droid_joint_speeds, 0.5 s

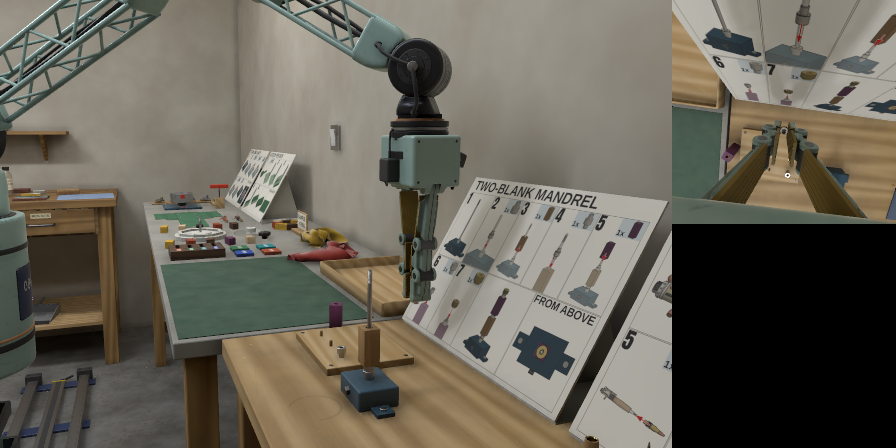R joints 39 58 63 0 59 -40, 810 -630 104, 1 0 -100, 1 -100 0, 13. Torso joints 176. Camera 394 -1458 346, 32 94 -15, 95 -32 0

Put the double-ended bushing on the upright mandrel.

[0.08, -0.08, -0.02, 0.00, 0.10, -0.08, 0.98, 0.000]
